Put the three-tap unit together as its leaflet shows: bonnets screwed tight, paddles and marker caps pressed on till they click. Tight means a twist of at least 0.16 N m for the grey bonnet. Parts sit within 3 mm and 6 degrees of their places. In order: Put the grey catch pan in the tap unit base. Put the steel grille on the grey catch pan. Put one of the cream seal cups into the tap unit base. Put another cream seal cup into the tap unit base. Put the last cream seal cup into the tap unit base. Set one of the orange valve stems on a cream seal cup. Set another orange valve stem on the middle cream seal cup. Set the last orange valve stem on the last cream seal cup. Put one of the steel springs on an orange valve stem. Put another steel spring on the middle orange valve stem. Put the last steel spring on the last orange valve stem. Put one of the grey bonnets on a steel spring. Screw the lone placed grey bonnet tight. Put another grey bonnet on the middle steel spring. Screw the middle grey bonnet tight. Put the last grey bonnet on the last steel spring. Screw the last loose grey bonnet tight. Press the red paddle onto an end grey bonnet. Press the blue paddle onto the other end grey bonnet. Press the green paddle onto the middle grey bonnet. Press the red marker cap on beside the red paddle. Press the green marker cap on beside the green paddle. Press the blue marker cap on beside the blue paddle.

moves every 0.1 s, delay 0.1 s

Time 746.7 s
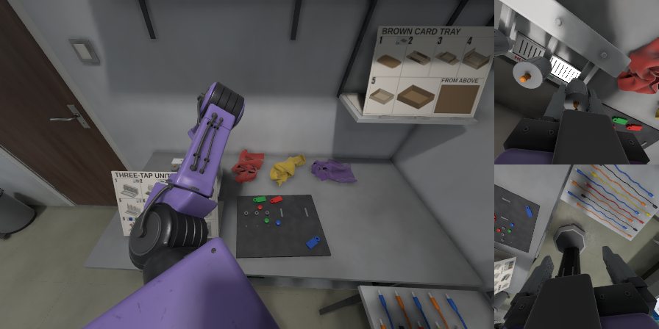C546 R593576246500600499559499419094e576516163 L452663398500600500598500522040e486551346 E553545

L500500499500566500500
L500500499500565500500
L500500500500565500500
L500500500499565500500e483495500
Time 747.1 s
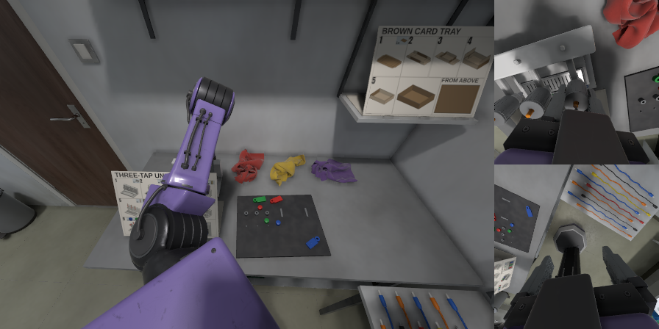C546 R593576246500600499559499419094e576516163 L452663398500600500582500443040e480548346 E553545

L500500500500566500500
L500500499500566500500
L500500499500566500500
L500500499500565500500e480496499
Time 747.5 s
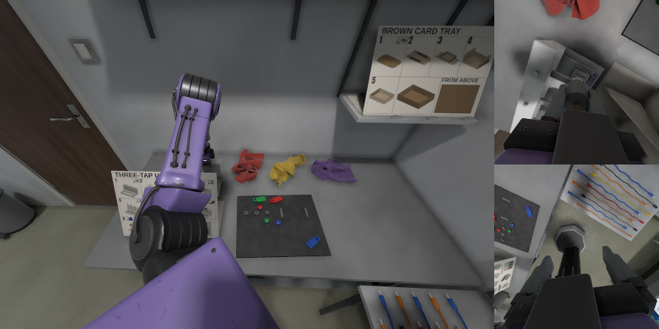C546 R593576246500600500559499419094e576516163 L452663399500600500513500401040e473546346 E553545

L500500499500561500500
L500499499500542500500
L500499499500521500500
hold
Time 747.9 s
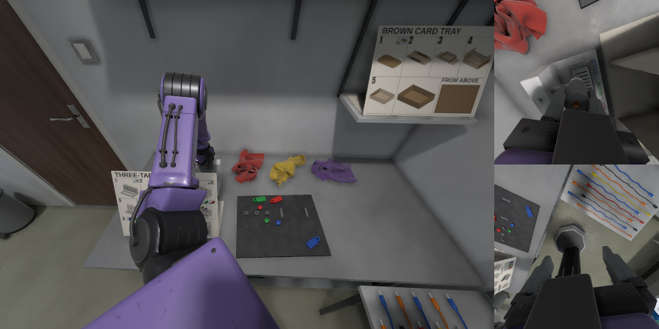C546 R593576246500600499559499419094e576516163 L453663399500600500443500418040e466544346 E553545

hold
hold
L500499499500500500514
L500499499500500500511
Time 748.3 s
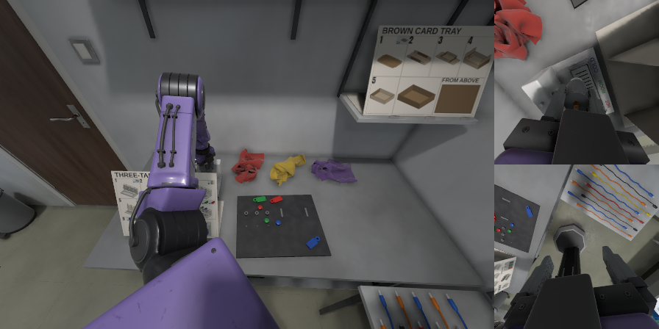C546 R593576246500600499559499419094e576516163 L453663399500600500439500421040e465544345 E553545

hold
hold
L500500501500492500500
L500500501500479500500
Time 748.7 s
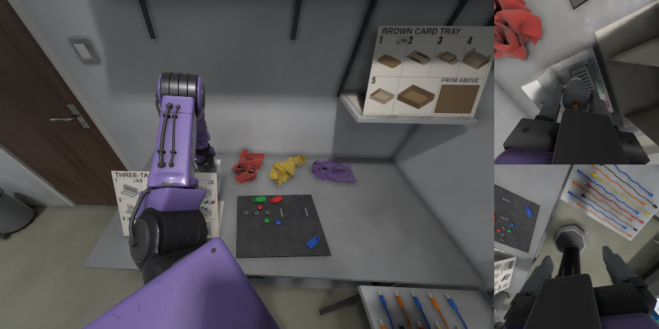C546 R593576246500600500559499419094e576516164 L453663399500600500439500421051e465544346 E553545

L499500500500463500500
L500499500500449500500
L500499499500440500500e523505502
L501499500500436500500
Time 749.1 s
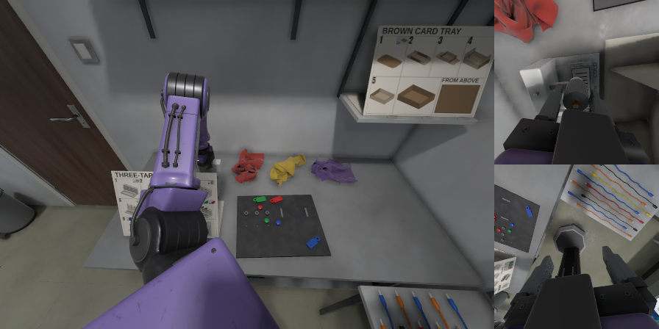C546 R593576246500600499559499419094e576516163 L452663399500600500474500403051e469544346 E553545

L500500500500435500500
L500500500500435500500
L500500500500435500500
L500500500500434500500e520509501
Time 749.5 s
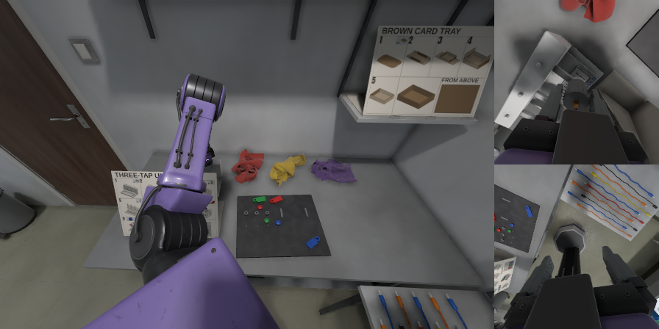C546 R593576246500600499559499419094e576516163 L452663398500600500553500415051e477547346 E553545

L500500500500434500500
L501500500500435499500
L500500500500435499500e514509500
L500500500500435500500
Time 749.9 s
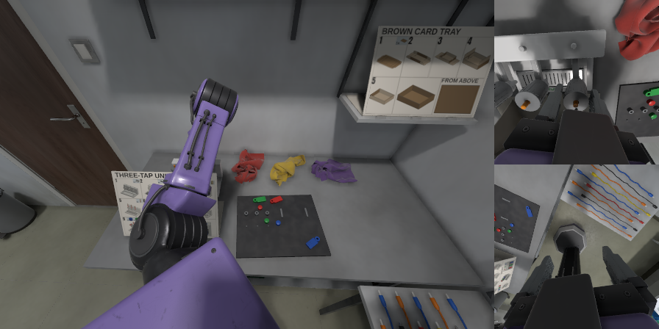C546 R593576246500600499559499419094e576516163 L452663398500600500600500491051e484550346 E553545

L500500500500435500500
L501500500500434500500
L500500500500434500500e511509500
L499500500500434500500
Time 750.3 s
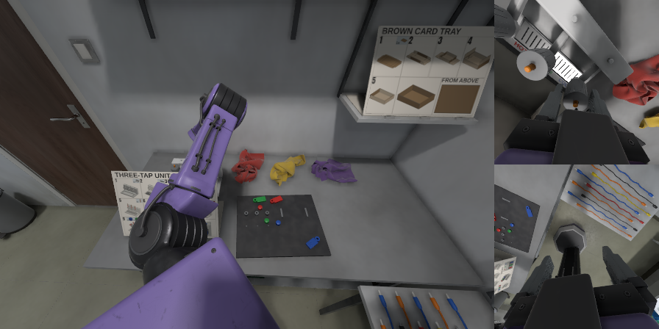C546 R593576246500600499559499419094e576516163 L453663398500600500581500559051e488552346 E553545

L500500500500435500500
L500500500500435500500e508507499
L500499499500435500500
L499500499500434500500
